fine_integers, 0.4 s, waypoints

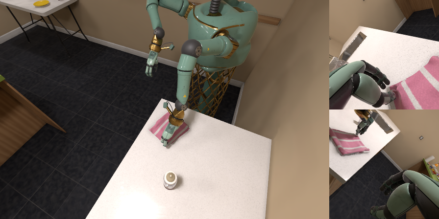R 383 30 133, 0 0 -100, 77 64 0, 36, tips 13 15 104, 18 64 105, 3 64 105. L 431 400 36, 0 -1 -100, -75 -66 1, 17, tips 13 -24 104, 17 -54 105, 4 -54 105. Camera 539 676 714, -19 -54 -82, -94 33 0
38286,3022,13328,-13249,-28462,-45,3596,1273,1521,10449,1777,6358,10537,329,6395,10518,43082,39978,3618,28521,-12994,-18,1683,1313,-2448,10431,1732,-5369,10483,351,-5413,10499

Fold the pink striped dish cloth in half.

38295,2997,13329,-13254,-28466,-29,3675,1218,1432,10471,1774,6364,10534,333,6415,10507,43125,40229,3047,26160,-17242,-94,1722,1310,-2424,10435,1730,-5376,10482,353,-5420,10496
